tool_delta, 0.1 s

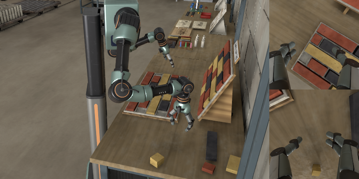R 240 857 1189, 0 100 0, 84 0 -55, 65, tips 0 -42 145, 12 41 146, -12 41 146. L 255 782 1855, 38 91 17, 23 8 -97, 102, tips 0 60 146, 12 -59 147, -12 -59 147. Base. Camera 1791, 0 48 88, 100 0 0

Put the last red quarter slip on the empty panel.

R493502501500500500501t500500500i500500500m500500500 L500501500500500500501t500500500i500500500m500499500 B500500500
